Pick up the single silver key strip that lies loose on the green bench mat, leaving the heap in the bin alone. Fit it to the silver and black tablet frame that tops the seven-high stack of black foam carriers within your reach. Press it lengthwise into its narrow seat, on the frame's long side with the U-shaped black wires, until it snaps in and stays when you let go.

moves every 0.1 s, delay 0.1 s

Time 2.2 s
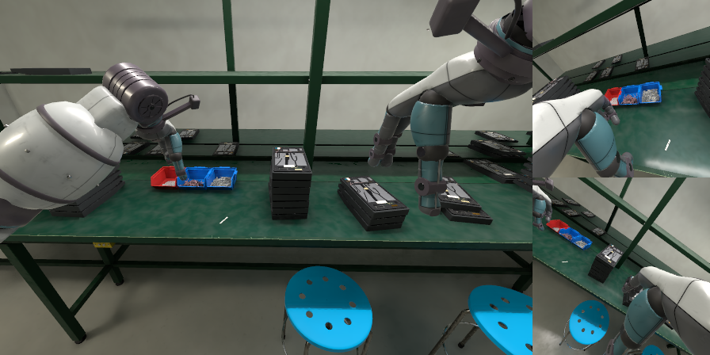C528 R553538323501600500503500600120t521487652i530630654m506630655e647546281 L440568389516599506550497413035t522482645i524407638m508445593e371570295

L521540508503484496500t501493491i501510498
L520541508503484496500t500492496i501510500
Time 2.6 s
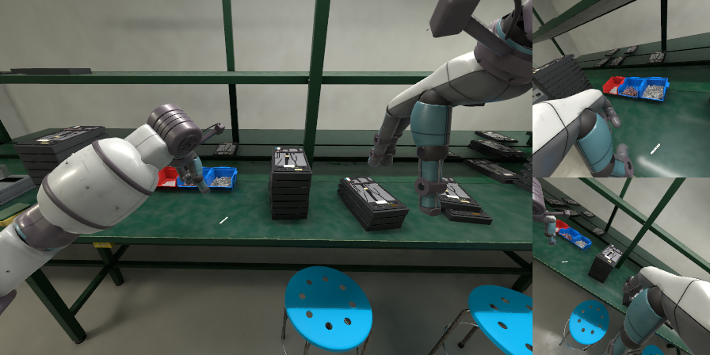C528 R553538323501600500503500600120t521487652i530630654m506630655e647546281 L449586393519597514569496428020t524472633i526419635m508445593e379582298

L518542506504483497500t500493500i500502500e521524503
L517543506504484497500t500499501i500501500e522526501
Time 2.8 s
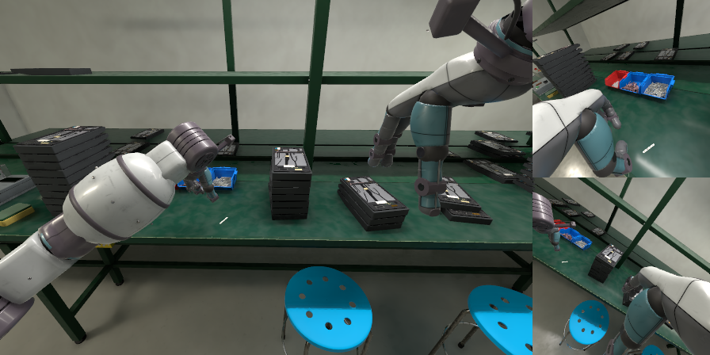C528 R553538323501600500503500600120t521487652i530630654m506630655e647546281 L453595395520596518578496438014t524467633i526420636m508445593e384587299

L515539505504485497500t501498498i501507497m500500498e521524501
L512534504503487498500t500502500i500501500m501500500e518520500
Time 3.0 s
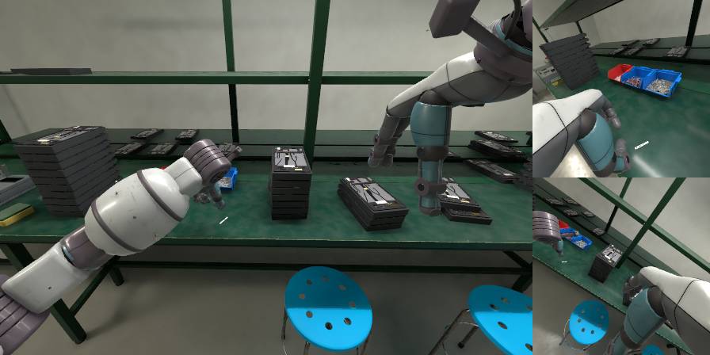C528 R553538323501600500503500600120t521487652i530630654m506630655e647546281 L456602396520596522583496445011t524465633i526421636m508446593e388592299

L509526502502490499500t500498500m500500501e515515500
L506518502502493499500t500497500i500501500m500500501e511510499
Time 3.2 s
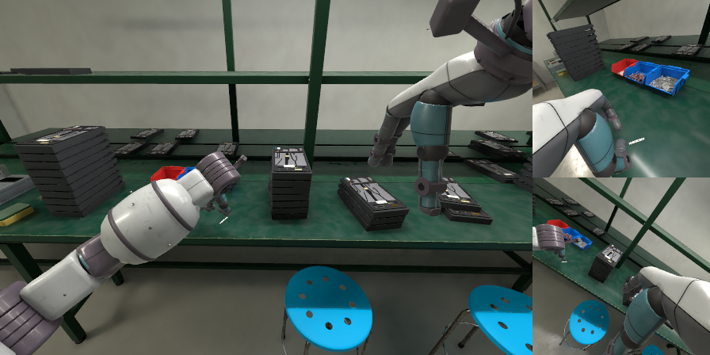C528 R553538323501600500503500600120t521487652i530630654m506630655e647546281 L459611397519595527589495455010t524465633i526424635m509446592e392597299

L503511501502496500500t501490497i502508496m500500497
Lt500498500i500499500m500500501
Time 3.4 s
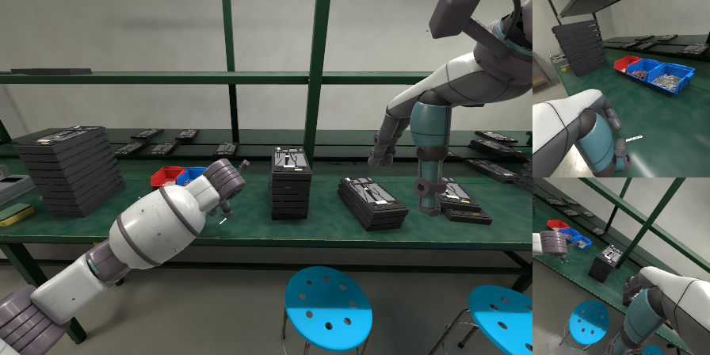C528 R553538323501600500503500600120t521487652i530630654m506630655e647546281 L460615398518594529591495460008t524463633i526424635m508446593e395599299

Lm500500501
hold
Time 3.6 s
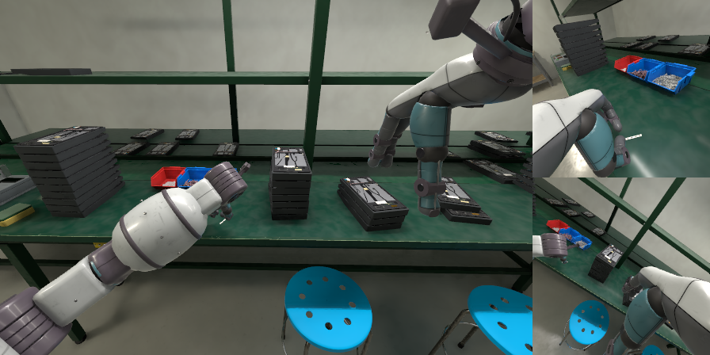C528 R553538323501600500503500600120t521487652i530630654m506630655e647546281 L460616398517594530592496460003t525460632i527426634m509446592e395600298

hold
L501502504
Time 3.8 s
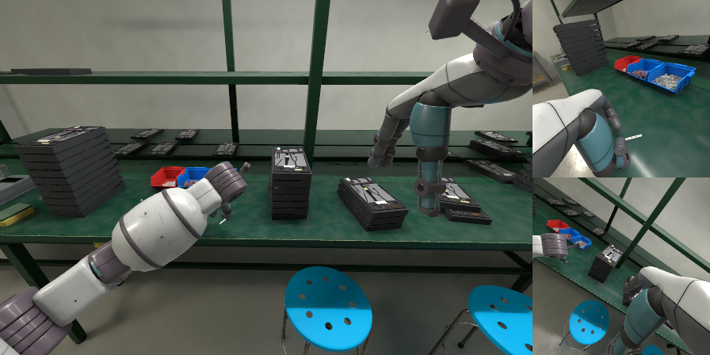C528 R553538323501600500503500600120t521487652i530630654m506630655e647546281 L460615398517594530592496460008t524462633i526422635m508446593e395600299

L501506509
L502511513500499500500
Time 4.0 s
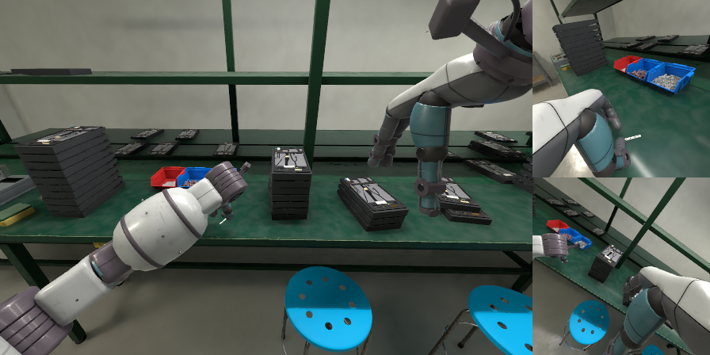C528 R553538323501600500503500600120t521487652i530630654m506630655e647546281 L461616399517594530592496460008t524462633i526422635m508446593e396600299

L502514515
L502514512
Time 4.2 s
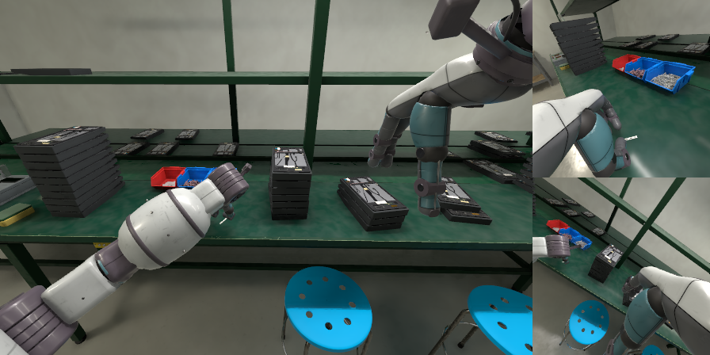C528 R553538323501600500503500600120t521487652i530630654m506630655e647546281 L461619402517594530592496461008t524462633i526422635m508446593e398601299

L501513507500499500500
L500509503
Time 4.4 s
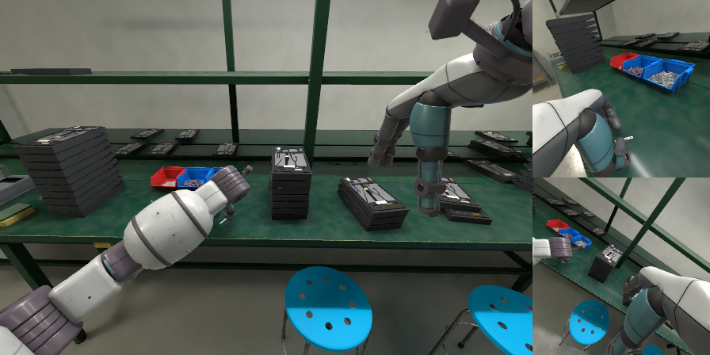C528 R553538323501600500503500600120t521487652i530630654m506630655e647546281 L461622404517594529592496461008t524462633i526422635m508446593e399601300

L500504501
hold
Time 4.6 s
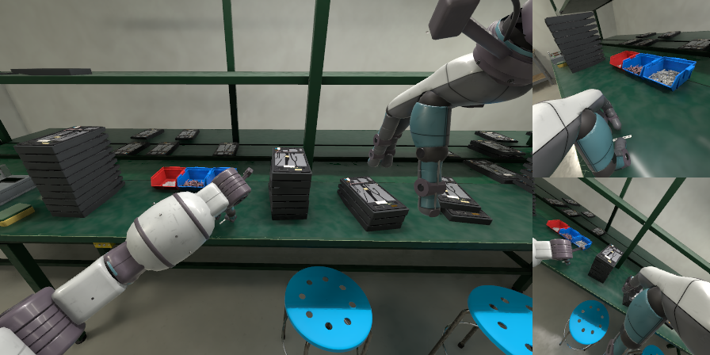C528 R553538323501600500503500600120t521487652i530630654m506630655e647546281 L461624405517594529592496462008t524462633i526422635m508446593e400602300

L500500500
hold
L500501500
L500502500
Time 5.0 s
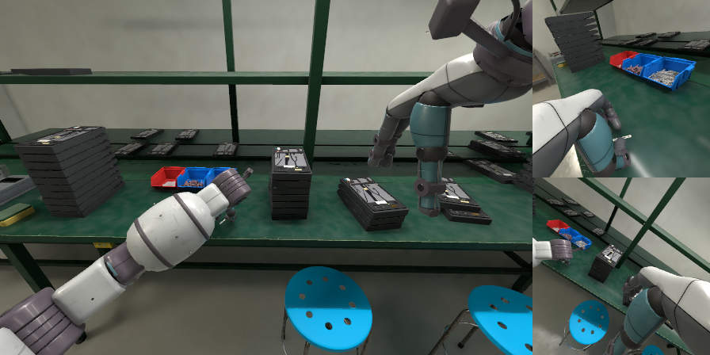C528 R553538323501600500503500600120t521487652i530630654m506630655e647546281 L461624405517594530592496462008t524462633i526422635m508446593e400602300

L500503500
L500503500
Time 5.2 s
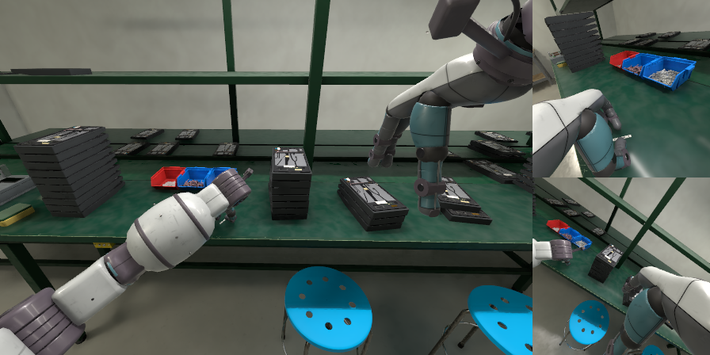C528 R553538323501600500503500600120t521487652i530630654m506630655e647546281 L461624405517594530592496462008t524462633i526422635m508446593e400603300

L500504500e497499500
L500504500
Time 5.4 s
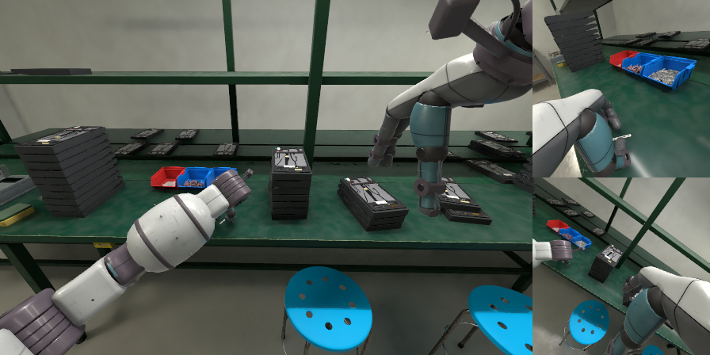C528 R553538323501600500503500600120t521487652i530630654m506630655e647546281 L461625405517594530592496462008t524462633i526422635m508446593e400603299

L500503500
L500503500
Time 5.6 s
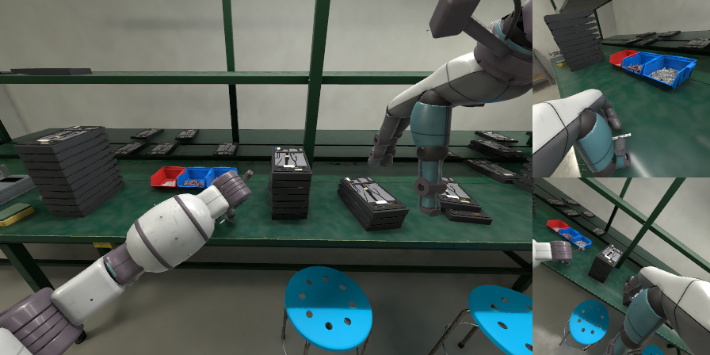C528 R553538323501600500503500600120t521487652i530630654m506630655e647546281 L461626405517594530592496462008t524462633i526422635m508446593e400602299

L500503500
L500503500
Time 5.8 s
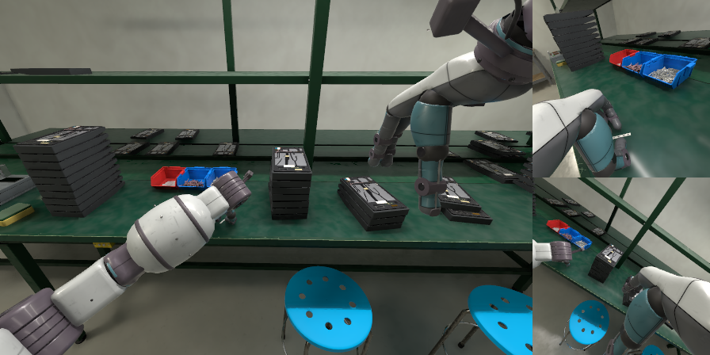C528 R553538323501600500503500600120t521487652i530630654m506630655e647546281 L461626405517594530592496462008t524462633i526422635m508446593e400603299

L500504500
L500504500
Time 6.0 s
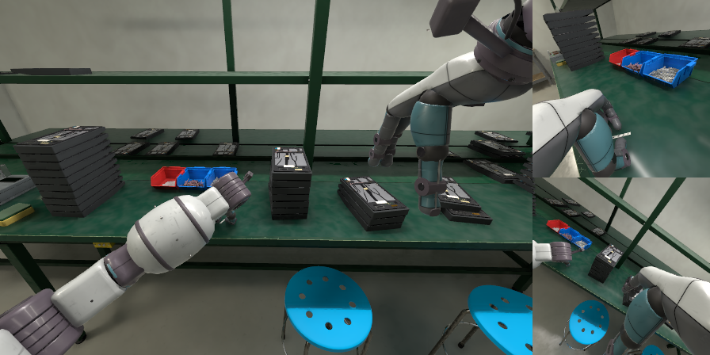C528 R553538323501600500503500600120t521487652i530630654m506630655e647546281 L461627405517594530592496462008t524462633i526422635m508446593e400603299

L500500500
hold
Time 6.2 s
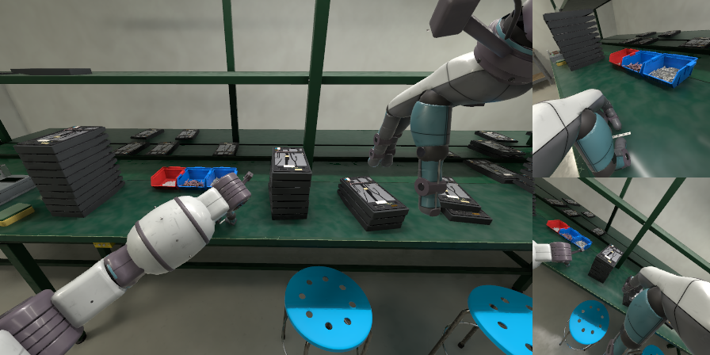C528 R553538323501600500503500600120t521487652i530630654m506630655e647546281 L461627405517594530592496462008t524462633i526422635m508446593e400603299

hold
hold
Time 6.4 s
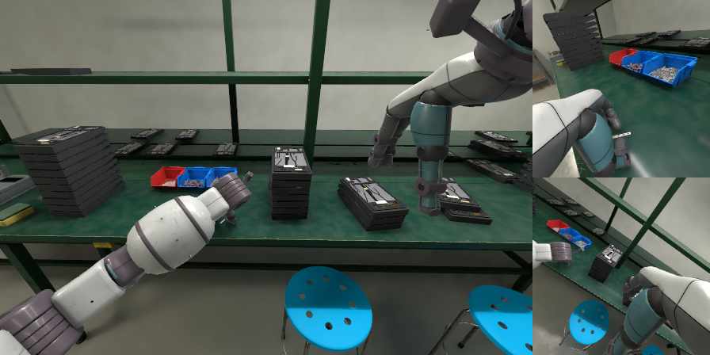C528 R553538323501600500503500600120t521487652i530630654m506630655e647546281 L461627405517594530592496462008t524462633i526422635m508446593e400603299

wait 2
Lt500497500i500502500
Lt500494500i501505500
L500501500
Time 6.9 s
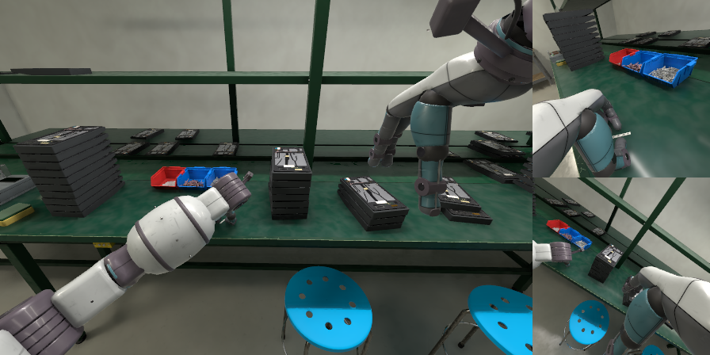C528 R553538323501600500503500600120t521487652i530630654m506630655e647546281 L461627405517594530592496462008t524462633i526422635m508446593e400603299

Li501505500
Lt500498500i500505500
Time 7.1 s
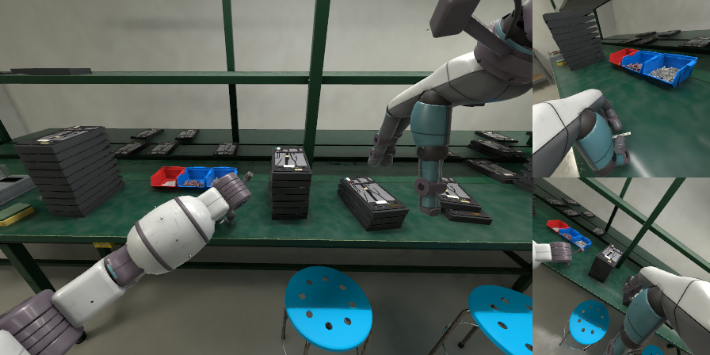C528 R553538323501600500503500600120t521487652i530630654m506630655e647546281 L461627405517594530592496462002t524458633i527426635m508446593e400603299

Lt500498500
L500501500t500497500i500505500
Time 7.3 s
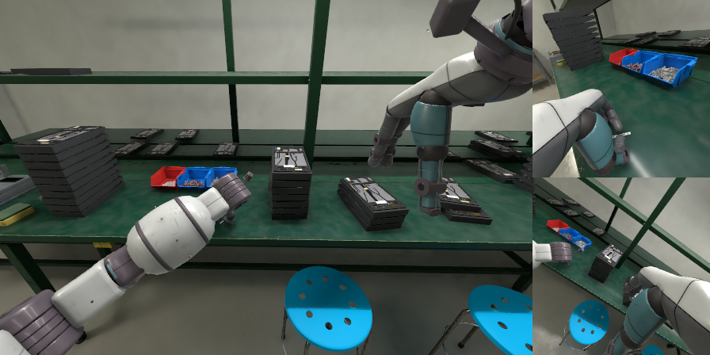C528 R553538323501600500503500600120t521487652i530630654m506630655e647546281 L461627405517594530592496462000t524456633i527428635m508446593e400603299

Lt500497500i501505500
L500502500t500496500
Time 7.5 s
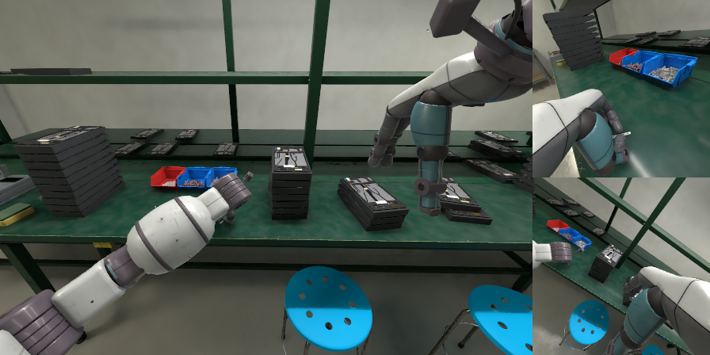C528 R553538323501600500503500600120t521487652i530630654m506630655e647546281 L461627405517594530592496462000t525456633i527430635m508446593e400603299

Lt499496500i500503500
L500501501t499500500i499500500
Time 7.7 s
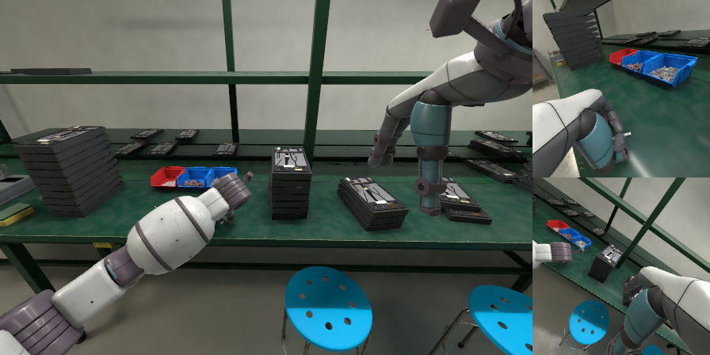C528 R553538323501600500503500600120t521487652i530630654m506630655e647546281 L461627405517594530592496462000t525454633i528434635m508446593e400603299

Lt500500499i500502499m500500499
Lt500498498i501504497m500501496
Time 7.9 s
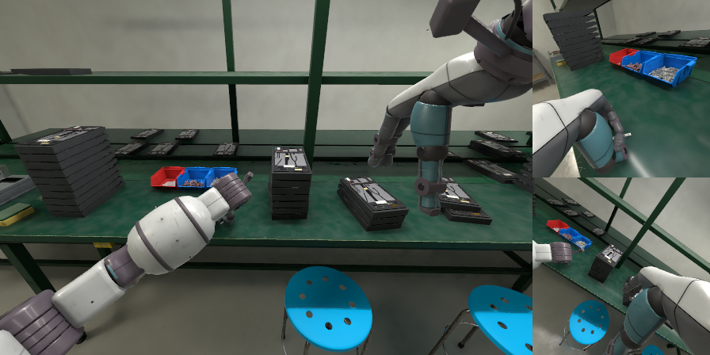C528 R553538323501600500503500600120t521487652i530630654m506630655e647546281 L462627405517594530592496462000t524453633i527433636m508446593e400603299

Li501503498
Lm500500496
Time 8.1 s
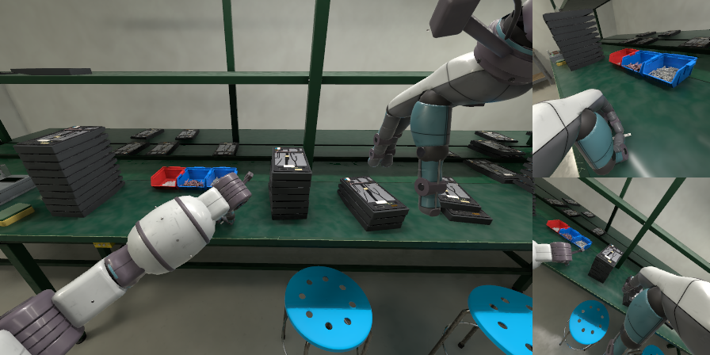C528 R553538323501600500503500600120t521487652i530630654m506630655e647546281 L461627405517594530592496462000t524454633i528434635m508446592e400603299

Li500503499m500500496
Lt500498500i500502499m500500496
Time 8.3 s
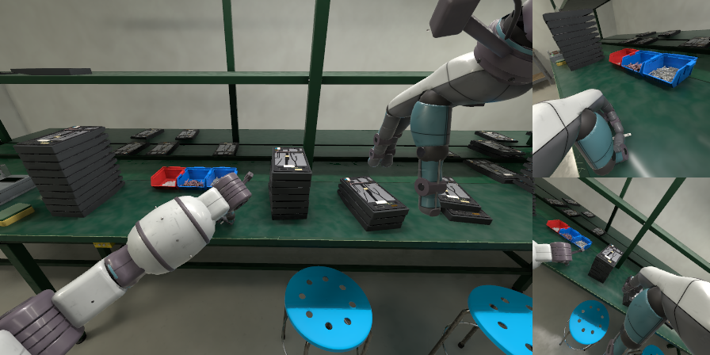C528 R553538323501600500503500600120t521487652i530630654m506630655e647546281 L461627405517594530592496462000t524454633i528434635m508446589e400603299

L499501500m500500496
Li501503498m500500497
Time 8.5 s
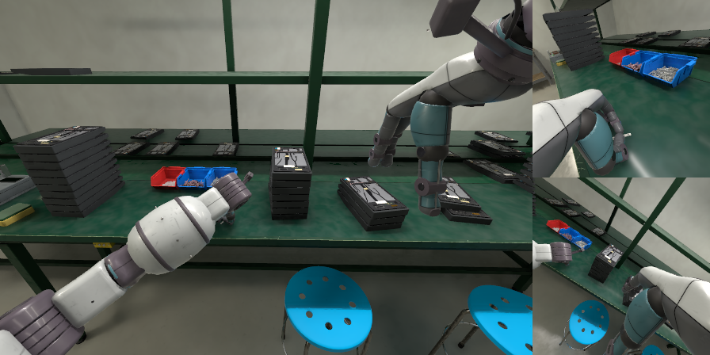C528 R553538323501600500503500600120t521487652i530630654m506630655e647546281 L461627405517594530592496462000t524454633i528434635m509446586e400603299

Lt501497499m500499497
Lt500497499m500499497
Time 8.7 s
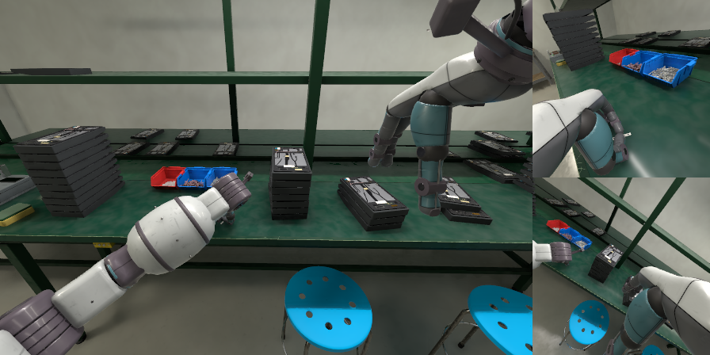C528 R553538323501600500503500600120t521487652i530630654m506630655e647546281 L461627405517594530592496462000t524454633i528434635m509446584e400603299

L500501500i500503499
L500497500
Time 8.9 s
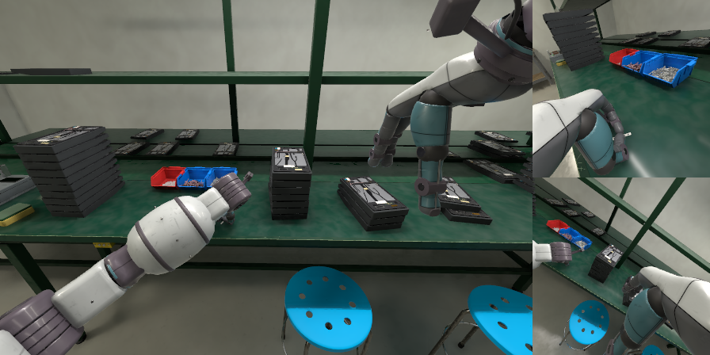C528 R553538323501600500503500600120t521487652i530630654m506630655e647546281 L461627405517594530592496462000t525454633i528434635m509445582e400603299

L500493500
L500488501i500502499
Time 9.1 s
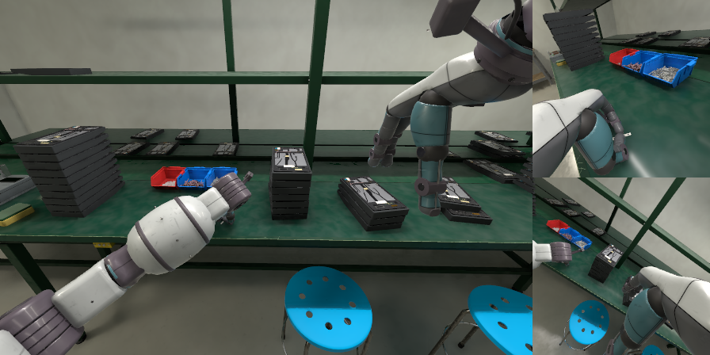C528 R553538323501600500503500600120t521487652i530630654m506630655e647546281 L461627405517594530592496462000t524454633i528434635m509445581e400603299

L500484500t500498499m500500501
L500477500499499499500m500500502
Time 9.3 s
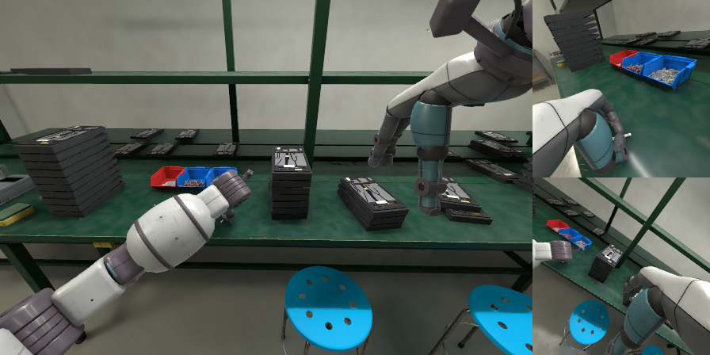C528 R553538323501600500503500600120t521487652i530630654m506630655e647546281 L461624405517594530592496462000t524454633i528434636m509445581e400602300

L501469502498497497500m500500503e504487510
L502459505498495495500e509481516
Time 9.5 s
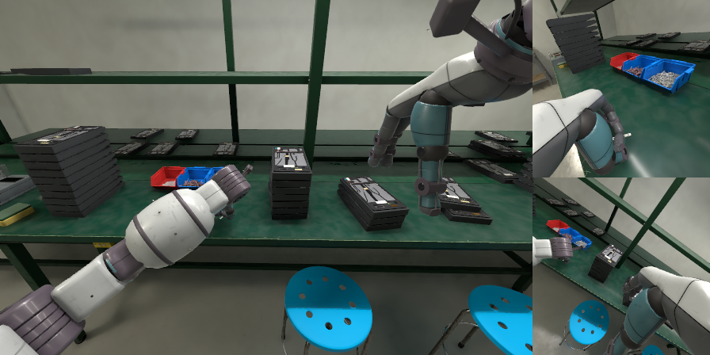C528 R553538323501600500503500600120t521487652i530630654m506630655e647546281 L461620405517594529592495462000t524454633i528434636m509445582e400601301

L504452508497493494500e516478520
L507450510496492493500e518471523
